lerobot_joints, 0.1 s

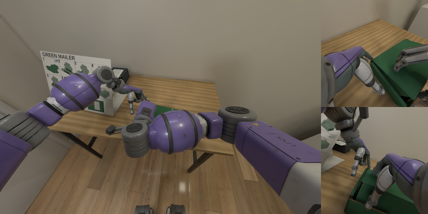R joints 85 11 -94 116 -3 -109 110, 459 75 911, 43 13 -89, 88 -26 39, 72, tips 8 -24 117, 21 64 126, 4 63 125, -13 64 122. L joints 80 38 -57 79 90 -70 4, 527 105 878, -46 -29 -84, -78 59 23, 72, tips 15 12 123, 15 -106 124, 7 -43 74, -10 -40 66. Torso joints 431. Base. Head 0 50. Camera 163 0 1309, 64 0 -76, 0 -100 0
{"right_j1.pos": 84.9, "right_j2.pos": 10.6, "right_j3.pos": -93.9, "right_j4.pos": 116.0, "right_j5.pos": -3.1, "right_j6.pos": -108.9, "right_j7.pos": 109.7, "right_grip.pos": 75, "right_thumb_x.pos": 7.7, "right_thumb_y.pos": -23.7, "right_thumb_z.pos": 117.1, "right_index_x.pos": 21.4, "right_index_y.pos": 63.6, "right_index_z.pos": 125.8, "right_middle_x.pos": 4.0, "right_middle_y.pos": 63.5, "right_middle_z.pos": 125.1, "right_ring_x.pos": -12.6, "right_ring_y.pos": 63.7, "right_ring_z.pos": 121.9, "left_j1.pos": 80.1, "left_j2.pos": 38.1, "left_j3.pos": -56.7, "left_j4.pos": 79.4, "left_j5.pos": 89.5, "left_j6.pos": -69.6, "left_j7.pos": 4.3, "left_grip.pos": 75, "left_thumb_x.pos": 14.6, "left_thumb_y.pos": 12.4, "left_thumb_z.pos": 122.5, "left_index_x.pos": 15.2, "left_index_y.pos": -105.8, "left_index_z.pos": 123.6, "left_middle_x.pos": 6.6, "left_middle_y.pos": -43.1, "left_middle_z.pos": 74.0, "left_ring_x.pos": -9.9, "left_ring_y.pos": -40.3, "left_ring_z.pos": 65.7, "t1.pos": 431.1, "forward.pos": 0.0, "left.pos": 0.0, "turn_left.pos": 0.0, "pan.pos": 0.0, "tilt.pos": 49.9}

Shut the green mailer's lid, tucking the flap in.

{"right_j1.pos": 84.6, "right_j2.pos": 10.9, "right_j3.pos": -92.8, "right_j4.pos": 116.0, "right_j5.pos": -1.6, "right_j6.pos": -108.3, "right_j7.pos": 109.5, "right_grip.pos": 75, "right_thumb_x.pos": 8.0, "right_thumb_y.pos": -24.0, "right_thumb_z.pos": 117.0, "right_index_x.pos": 21.4, "right_index_y.pos": 63.5, "right_index_z.pos": 125.8, "right_middle_x.pos": 4.0, "right_middle_y.pos": 63.3, "right_middle_z.pos": 125.0, "right_ring_x.pos": -12.7, "right_ring_y.pos": 63.9, "right_ring_z.pos": 121.9, "left_j1.pos": 80.1, "left_j2.pos": 38.1, "left_j3.pos": -56.7, "left_j4.pos": 79.4, "left_j5.pos": 89.5, "left_j6.pos": -69.6, "left_j7.pos": 4.3, "left_grip.pos": 75, "left_thumb_x.pos": 14.6, "left_thumb_y.pos": 12.5, "left_thumb_z.pos": 122.5, "left_index_x.pos": 15.2, "left_index_y.pos": -105.7, "left_index_z.pos": 123.9, "left_middle_x.pos": 6.6, "left_middle_y.pos": -43.2, "left_middle_z.pos": 73.5, "left_ring_x.pos": -9.9, "left_ring_y.pos": -40.6, "left_ring_z.pos": 66.2, "t1.pos": 431.1, "forward.pos": 0.1, "left.pos": 0.2, "turn_left.pos": 0.0, "pan.pos": 0.1, "tilt.pos": 49.9}
